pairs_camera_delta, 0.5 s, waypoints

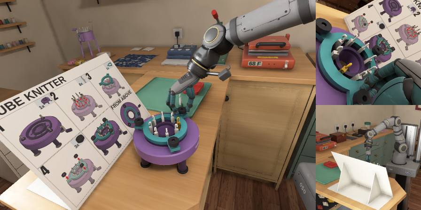R 73 13 546, 11 85 52, -99 14 -3, 20, tips 13 23 104, 18 55 106, 3 55 105. Base. Camera 425, -11 -85 -52

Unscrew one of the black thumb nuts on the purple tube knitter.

position x=+0 y=+0 z=+0 rotation rx=-0.1 ry=+0.0 rz=+0.0 grip=+16 thumb thumb_x=-1 thumb_y=-10 thumb_z=+0 index index_x=-1 index_y=+9 index_z=+0 middle middle_x=-1 middle_y=+8 middle_z=+0 | base forward=+0 left=+0 turn_left=+0.0
